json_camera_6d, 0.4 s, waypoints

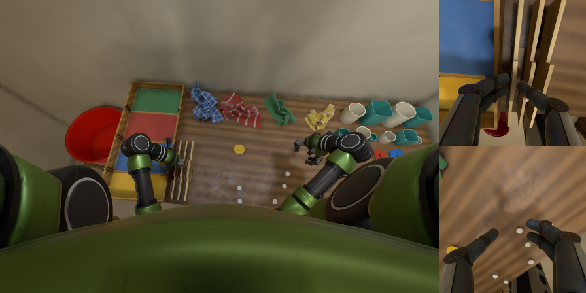R 361 37 764, 0 36 93, 71 66 -25, 45, tips 0 -32 146, 12 30 147, -12 30 147. L -203 83 786, 0 36 93, 100 7 -3, 11, tips 0 15 145, 12 -14 147, -12 -14 147. Base. Head 0 69. Camera 857, 0 -36 -93
{"right": {"position": [0.361, 0.037, 0.764], "rotation": [0.706, -0.661, 0.255, 0.708, 0.659, -0.254], "gripper": 0.045, "thumb": [0.000, -0.032, 0.146], "index": [0.012, 0.030, 0.147], "middle": [-0.012, 0.030, 0.147]}, "left": {"position": [-0.203, 0.083, 0.786], "rotation": [0.076, -0.930, 0.360, 0.997, 0.070, -0.029], "gripper": 0.011, "thumb": [0.000, 0.015, 0.145], "index": [0.012, -0.014, 0.147], "middle": [-0.012, -0.014, 0.147]}, "base": [0.000, 0.000, 0.000], "head": [0.000, 1.200]}

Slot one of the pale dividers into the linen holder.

{"right": {"position": [0.362, 0.037, 0.764], "rotation": [0.706, -0.661, 0.255, 0.708, 0.659, -0.254], "gripper": 0.045, "thumb": [0.000, -0.032, 0.146], "index": [0.012, 0.030, 0.147], "middle": [-0.012, 0.030, 0.147]}, "left": {"position": [-0.202, 0.091, 0.802], "rotation": [0.075, -0.930, 0.360, 0.997, 0.070, -0.029], "gripper": 0.011, "thumb": [0.000, 0.015, 0.146], "index": [0.012, -0.014, 0.146], "middle": [-0.012, -0.014, 0.146]}, "base": [0.000, 0.000, 0.000], "head": [0.000, 1.199]}
